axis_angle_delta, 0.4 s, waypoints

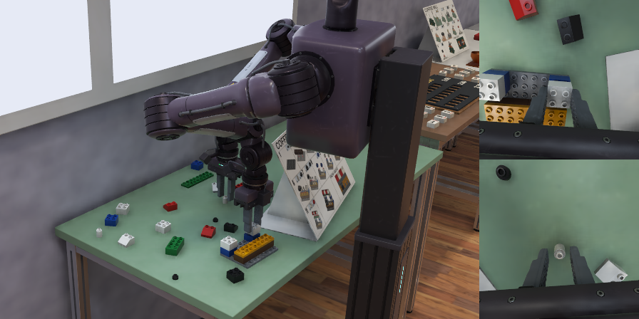R 407 -150 28, 0 0 -100, 97 -26 0, 29. L 239 18 52, 0 0 -100, -25 -97 0, 31. Base. Camera -377 1435 917, 39 -83 -40, -90 -44 4

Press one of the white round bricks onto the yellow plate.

right position: 0.0 0.0 -0.6; rotation: 0.82 0.44 0.38 0.1; gripper: 0.0
left position: 0.0 0.1 -0.7; gripper: 0.0
base: 0.0 0.0 0.0
